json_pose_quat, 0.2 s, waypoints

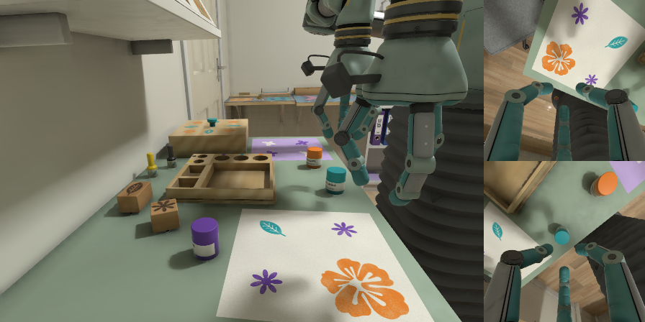R 390 123 132, 0 -1 -100, -95 -32 0, 41, tips 0 -29 146, 25 14 147, -25 14 147. L 391 352 129, 1 0 -100, 85 -53 1, 42, tips 0 29 147, 25 -14 147, -24 -15 146. Base. Camera 523 646 261, 12 -93 -35, -99 -12 -3
{"right": {"position": [0.390, 0.123, 0.132], "rotation": [0.003, 0.811, -0.585, 0.000], "gripper": 0.041, "thumb": [0.000, -0.029, 0.146], "index": [0.025, 0.014, 0.147], "middle": [-0.025, 0.014, 0.147]}, "left": {"position": [0.391, 0.352, 0.129], "rotation": [0.003, 0.874, 0.485, 0.002], "gripper": 0.042, "thumb": [0.000, 0.029, 0.147], "index": [0.025, -0.014, 0.147], "middle": [-0.024, -0.015, 0.146]}, "base": [0.000, 0.000, 0.000]}

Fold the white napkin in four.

{"right": {"position": [0.384, 0.142, 0.128], "rotation": [-0.001, 0.854, -0.521, -0.001]}, "left": {"thumb": [0.000, 0.029, 0.146], "index": [0.025, -0.015, 0.146], "middle": [-0.025, -0.015, 0.146]}}
